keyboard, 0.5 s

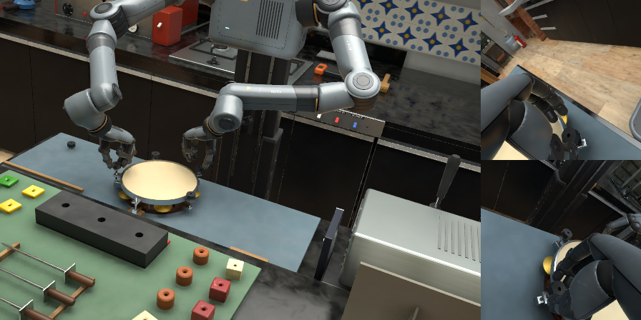R -248 724 1224, 0 100 1, 74 -1 67, 18, tips 17 30 123, 25 64 124, 6 65 125, -14 42 57. L -21 719 1284, 1 100 0, 72 -1 -70, 39, tips 17 -19 124, 26 -74 124, 6 -75 124, -13 -40 66. Base. Camera 815, 7 48 88, 99 -14 0

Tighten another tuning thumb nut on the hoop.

R> f8 x15 middle 0 -1 0
